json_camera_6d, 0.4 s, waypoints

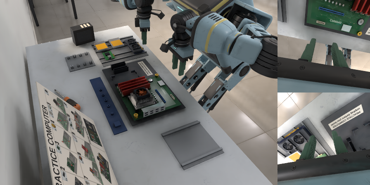R 27 -273 1206, 1 75 66, 7 66 -75, 40. L 161 -95 960, 2 74 67, -41 -61 68, 39. Base. Camera 732, -2 -75 -66
{"right": {"position": [0.027, -0.273, 1.206], "rotation": [0.997, -0.058, 0.044, 0.071, 0.658, -0.750], "gripper": 0.040}, "left": {"position": [0.161, -0.095, 0.960], "rotation": [-0.914, 0.284, -0.289, -0.405, -0.606, 0.684], "gripper": 0.039}, "base": [0.000, 0.000, 0.000]}

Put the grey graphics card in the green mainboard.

{"right": {"position": [0.021, -0.280, 1.220], "rotation": [0.999, 0.023, -0.046, -0.050, 0.661, -0.749], "gripper": 0.046}, "left": {"position": [0.161, -0.095, 0.960], "rotation": [-0.914, 0.285, -0.289, -0.405, -0.607, 0.684], "gripper": 0.039}, "base": [0.000, 0.000, 0.000]}
